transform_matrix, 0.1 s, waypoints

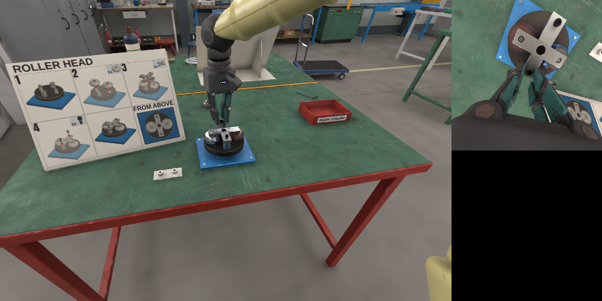R 719 -77 924, 0 0 -100, -25 97 0, 19. Camera 135 -13 1263, 76 -11 -64, -14 -99 0
matrix: -0.969 -0.246 -0.003 0.719 -0.246 0.969 0.003 -0.077 0.002 0.004 -1.000 0.924; gripper: 0.019

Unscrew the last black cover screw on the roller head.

matrix: -0.771 0.637 -0.003 0.716 0.637 0.771 0.001 -0.089 0.003 -0.001 -1.000 0.924
